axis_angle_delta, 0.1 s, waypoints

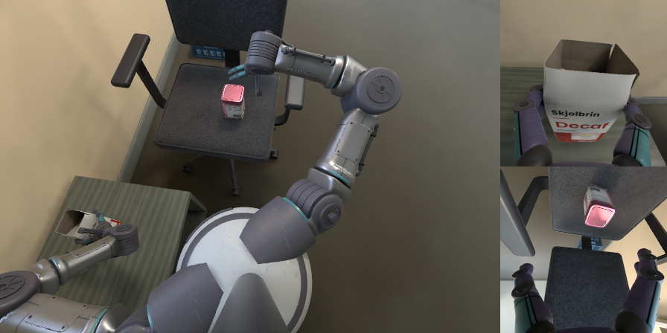R 385 -309 350, 51 -23 -83, 42 91 0, 83, tips 0 -60 89, 8 60 91, -8 59 90. L 364 306 151, 71 59 -39, 64 -77 0, 75, tips 0 47 96, 8 -39 97, -8 -40 97. Camera 25 -33 814, 29 -22 -93, -60 -80 0

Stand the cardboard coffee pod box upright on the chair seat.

right position: 0.0 0.0 0.0; rotation: -0.04 0.12 -0.99 0.8; gripper: 8.2; thumb: 0.0 0.0 -0.1; index: 0.0 0.0 -0.1; middle: 0.0 0.0 0.0
left position: 0.9 -1.5 0.5; rotation: 0.08 -0.23 -0.97 3.6; gripper: 6.0; thumb: 0.0 -2.6 0.4; index: 0.0 3.5 -0.5; middle: 0.0 3.1 -0.3
